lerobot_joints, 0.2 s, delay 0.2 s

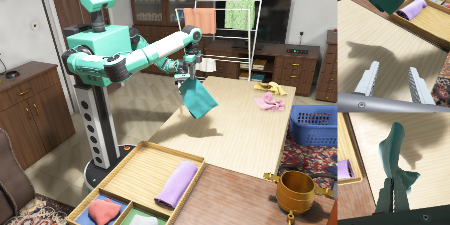R joints 97 18 -80 75 -86 103 56, 669 -65 1151, 0 0 -100, -2 100 0, 3. L joints 20 42 -30 123 -116 52 164, 538 113 962, 44 -75 -49, -86 -51 -1, 47. Torso joints 663. Base. Camera 1171 -1180 1668, -44 74 -51, 88 47 -7
{"right_j1.pos": 97.4, "right_j2.pos": 18.4, "right_j3.pos": -80.5, "right_j4.pos": 74.6, "right_j5.pos": -86.4, "right_j6.pos": 103.1, "right_j7.pos": 56.1, "right_grip.pos": 3, "left_j1.pos": 19.7, "left_j2.pos": 41.9, "left_j3.pos": -29.6, "left_j4.pos": 123.0, "left_j5.pos": -115.6, "left_j6.pos": 52.3, "left_j7.pos": 164.1, "left_grip.pos": 43, "t1.pos": 663.0, "forward.pos": 0.0, "left.pos": 0.0, "turn_left.pos": 0.0}

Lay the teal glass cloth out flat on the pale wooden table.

{"right_j1.pos": 97.9, "right_j2.pos": 18.0, "right_j3.pos": -80.7, "right_j4.pos": 73.2, "right_j5.pos": -86.4, "right_j6.pos": 103.1, "right_j7.pos": 71.6, "right_grip.pos": 0, "left_j1.pos": 15.4, "left_j2.pos": 37.7, "left_j3.pos": -27.0, "left_j4.pos": 123.4, "left_j5.pos": -121.8, "left_j6.pos": 48.3, "left_j7.pos": 165.4, "left_grip.pos": 40, "t1.pos": 662.2, "forward.pos": 0.1, "left.pos": -0.1, "turn_left.pos": 0.0}
